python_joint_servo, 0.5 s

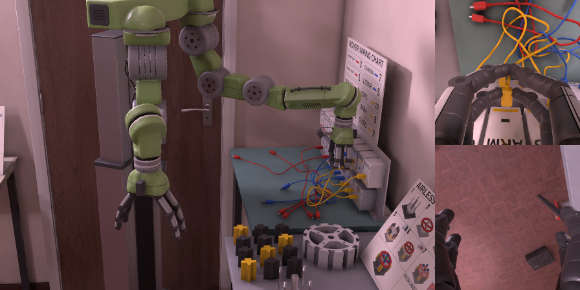R joints 63 4 82 31 109 160 42, 296 -618 265, 0 0 -100, 100 7 0, 126, tips 18 -74 147, 18 74 147, -18 74 147, -18 -74 147. L joints -5 23 53 25 45 -126 -14, 620 150 159, -2 -1 -100, -45 89 0, 0, tips 18 7 144, 18 -3 143, -18 -13 146, -18 13 146. Torso joints 807. Base. Camera 847 -1629 918, -33 87 -37, 93 36 1
right.servo_j([1.099, 0.076, 1.432, 0.535, 1.905, 2.799, 0.735])
right.gripper.move(0.126)
right.move_thumb(0.018, -0.074, 0.147)
right.move_index(0.018, 0.074, 0.147)
right.move_middle(-0.018, 0.074, 0.147)
right.move_ring(-0.018, -0.074, 0.147)
left.servo_j([-0.079, 0.398, 0.925, 0.430, 0.792, -2.203, -0.245])
left.gripper.move(0.000)
left.move_thumb(0.018, 0.007, 0.144)
left.move_index(0.018, -0.003, 0.143)
left.move_middle(-0.018, -0.013, 0.146)
left.move_ring(-0.018, 0.013, 0.146)
torso.move(0.807)
base.move(0.000, 0.000, 0.000)

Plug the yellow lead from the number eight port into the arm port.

left.servo_j([-0.078, 0.408, 0.914, 0.428, 0.787, -2.194, -0.251])
left.move_thumb(0.018, -0.008, 0.136)
left.move_index(0.018, 0.017, 0.130)
left.move_middle(-0.018, 0.018, 0.129)
left.move_ring(-0.018, -0.018, 0.129)
